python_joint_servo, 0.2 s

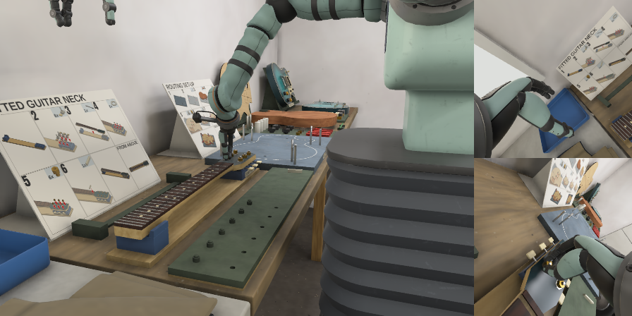R joints 93 35 -134 85 101 -73 172, 482 -284 57, -1 1 -100, 21 -98 -1, 1, tips 14 33 104, 20 47 105, 5 46 104. L joints 77 76 -54 110 101 -94 82, 501 253 391, 1 0 -100, -100 0 -1, 70, tips 12 2 105, 18 -80 105, 3 -81 105. Torso joints 386. Base. Camera 78 774 329, 32 -92 -24, -94 -33 0
right.servo_j([1.618, 0.610, -2.338, 1.478, 1.765, -1.270, 3.007])
right.gripper.move(0.001)
right.move_thumb(0.014, 0.033, 0.104)
right.move_index(0.020, 0.047, 0.105)
right.move_middle(0.005, 0.046, 0.104)
left.servo_j([1.352, 1.318, -0.949, 1.923, 1.765, -1.644, 1.429])
left.gripper.move(0.070)
left.move_thumb(0.012, 0.002, 0.105)
left.move_index(0.018, -0.080, 0.105)
left.move_middle(0.003, -0.081, 0.105)
torso.move(0.386)
base.move(0.000, 0.000, 0.000)

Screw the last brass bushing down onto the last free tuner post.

right.servo_j([1.686, 0.519, -2.475, 1.411, 1.979, -1.192, 3.015])
right.gripper.move(0.000)
right.move_thumb(0.014, 0.038, 0.102)
right.move_index(0.018, 0.042, 0.103)
right.move_middle(0.005, 0.044, 0.104)
left.servo_j([1.363, 1.317, -0.949, 1.921, 1.775, -1.653, 1.434])
left.move_index(0.017, -0.080, 0.105)
torso.move(0.383)
